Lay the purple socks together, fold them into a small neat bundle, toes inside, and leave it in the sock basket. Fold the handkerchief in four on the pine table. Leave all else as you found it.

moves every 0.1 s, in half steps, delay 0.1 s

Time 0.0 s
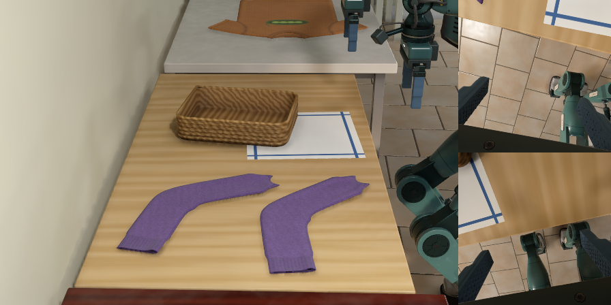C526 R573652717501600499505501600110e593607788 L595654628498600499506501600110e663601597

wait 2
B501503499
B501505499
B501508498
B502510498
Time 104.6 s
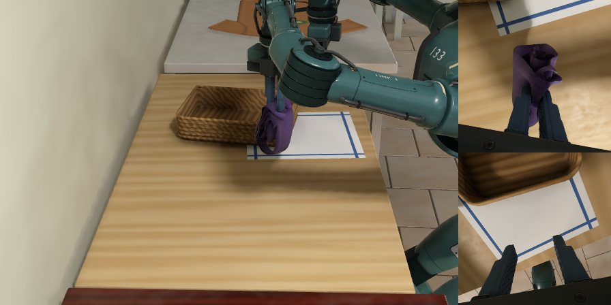C526 R549655667501600499526501596046e594616723 L519652609500600503587502451012e529607535

hold
L498496500498500500500
L496492501498498500500
L496486503
L495482505500498500500
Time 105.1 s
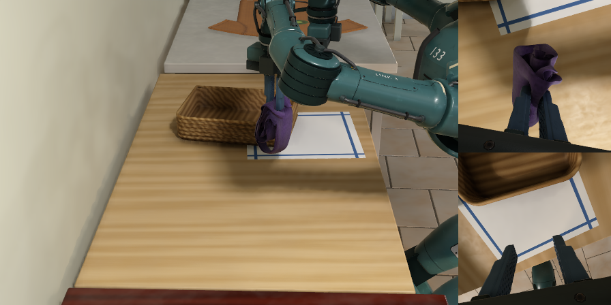C526 R549655667501600499526501596046e594616723 L519651609500600502588501452012e529607536

L495480505500496500500
L495478505500496500500
L495478505500496500500
L493480505
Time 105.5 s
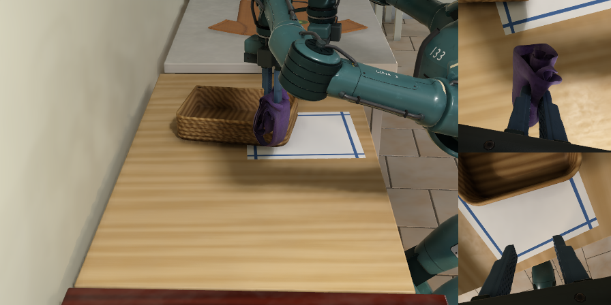C526 R549655667501600499526501596046e594616723 L517647610500600502589501454012e530605537

L494484503500498500500
L496490503
L498496500
hold
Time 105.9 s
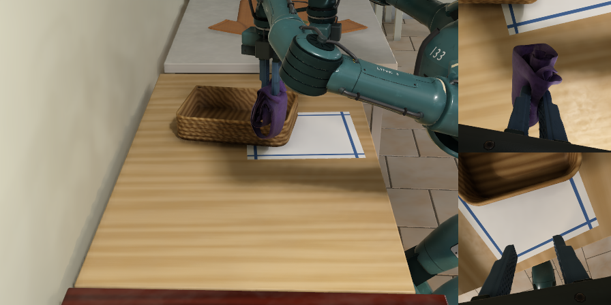C526 R549655667501600499526501596046e594616723 L516644611500600502590501456012e530604539

hold
hold
B500497501
B499493503
B498489505
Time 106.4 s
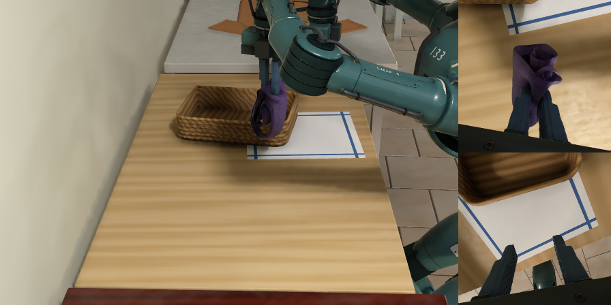C526 R549655667501600499526501597046e594616724 L516644611500600502590501456012e530604539

B498484507
B498480509
B497476511
B497473512
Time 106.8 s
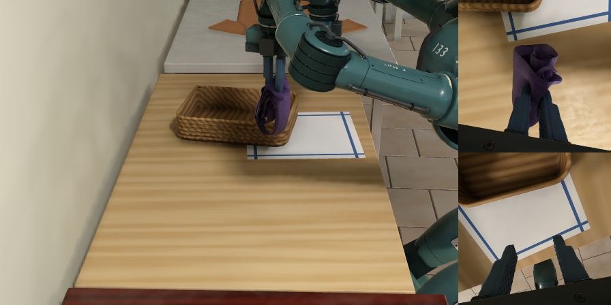C526 R550655672501600499524501597046e594616729 L519644616500600502591501458012e534604543

B497470514
B497468515
B496466516
B496464516
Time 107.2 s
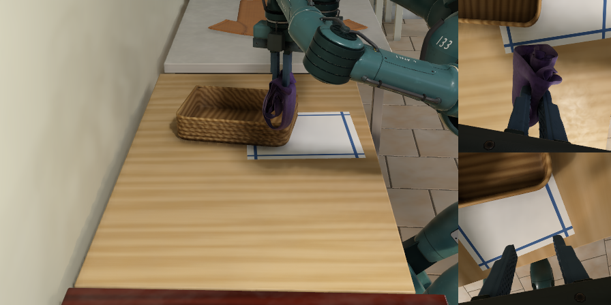C526 R552655681501600499520501598046e594616739 L523644624500600502593501462012e541604551

B496463517
B496462517
B495463517
B496464516
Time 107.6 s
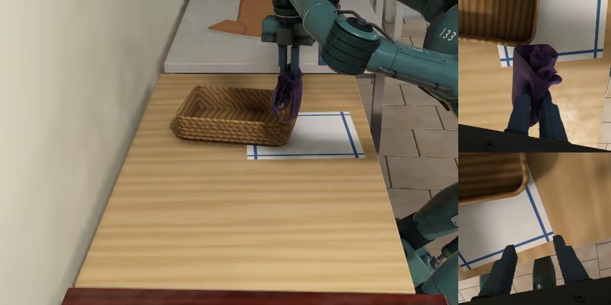C526 R554655693501600499514501599046e592616753 L528644634500600502594501467012e549604562

B496465516
B496466515
B496469514
B497472513
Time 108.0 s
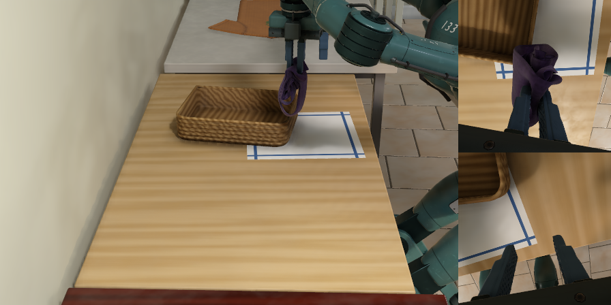C526 R555655703501600499510501600046e590616765 L532644643499600502596501472012e557604573

B498475512
B498478510
B498482508
L500498500500498500500 B498487506
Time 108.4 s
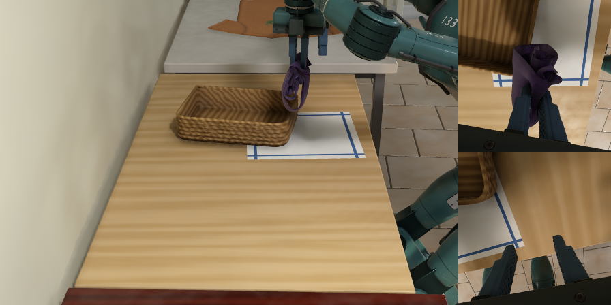C526 R555655711501600499506501600046e588616774 L534644650499600502597501475012e562604581

B499491504
hold
hold
hold
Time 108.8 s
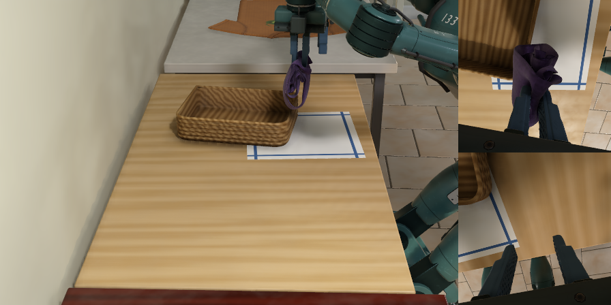C526 R555655713501600499505501600046e588616778 L535643652499600502597501477012e564603584

hold
hold
hold
hold
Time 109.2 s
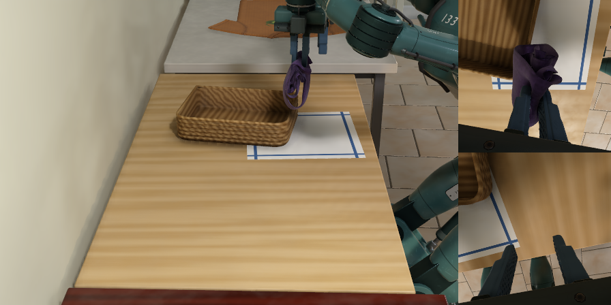C526 R555655713501600499505501600046e588616777 L535643652499600502597501477012e563603584

hold
hold
hold
hold
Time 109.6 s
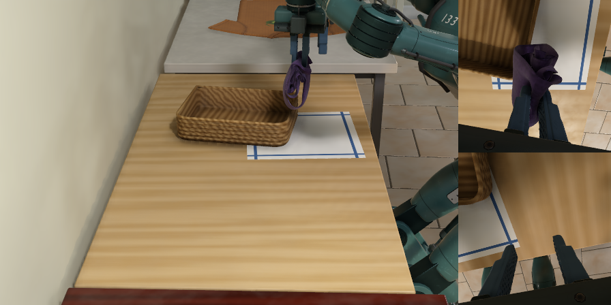C526 R555655713501600499505501600046e588616778 L535643652499600502597501477012e563603584

hold
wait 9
L498500502
L495500505
L491500508
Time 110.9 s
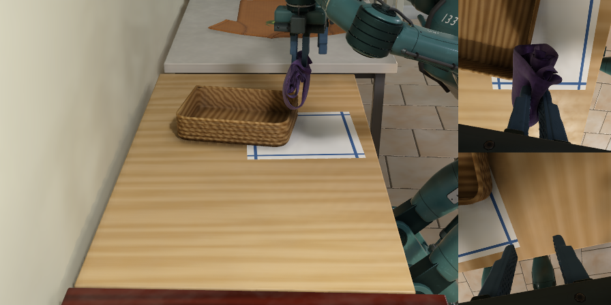C526 R555655713501600499505501600046e588616778 L535643652499600502597501477012e563603584

L490500510500500502500
L484500515
L479500520501500504500
L474502525501500504500
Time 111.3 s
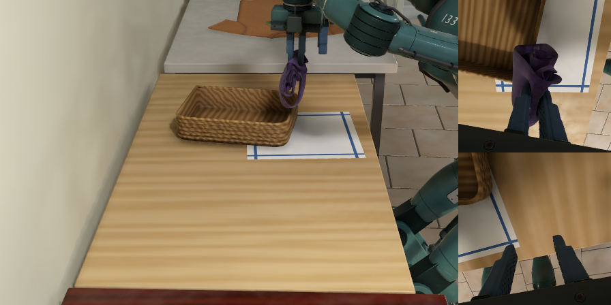C526 R555655713501600499505501600046e588616778 L532643654499600502597502477012e563603587

L469500530501498504500
L465500534501498506500
L464500537501500508500
L459500535503500508500
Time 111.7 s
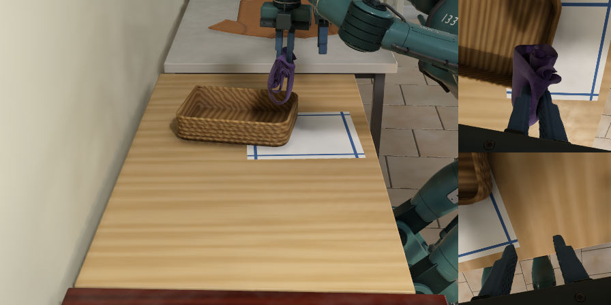C526 R555655713501600499505501600046e588616777 L526643660496600502597505477012e561604594

L459500534503500506506
L459500532501500506500
L460502529501500508500
L464502525501500508500e500500535
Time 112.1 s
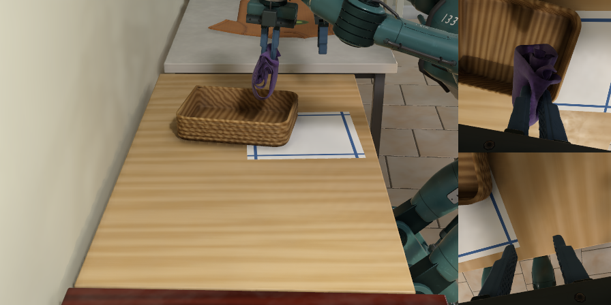C526 R555655713501600499505501600046e588616777 L517643668491600504597509477012e560604604

L463502521501498508500e502496534
L464502516501498508500
L464504512503500508500
L463512508503500508500
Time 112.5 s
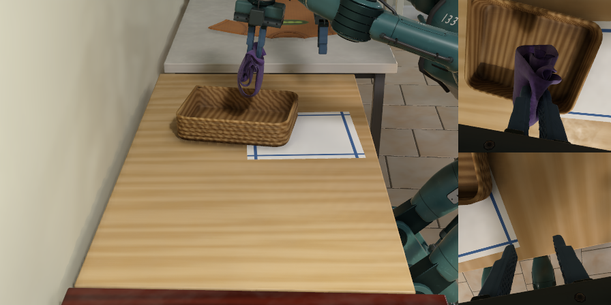C526 R555655713501600499505501600046e588616777 L509644672486599504596515478011e560605612

L463522508502500510500
L465528508502500510500
L467532508502500510500
L472534505502500510500
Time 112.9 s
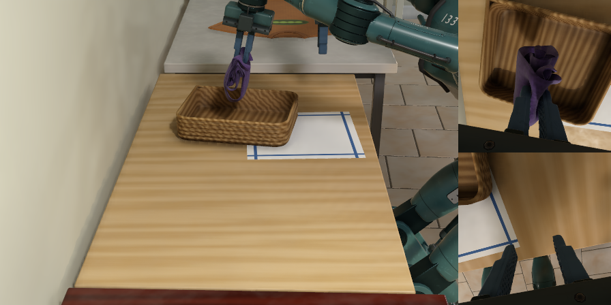C526 R555655713501600499505501600046e588616777 L501648674480598506595521478011e559608615

L480534503502500510500
L488532502
L496530501501500504500
L498528500501500504500
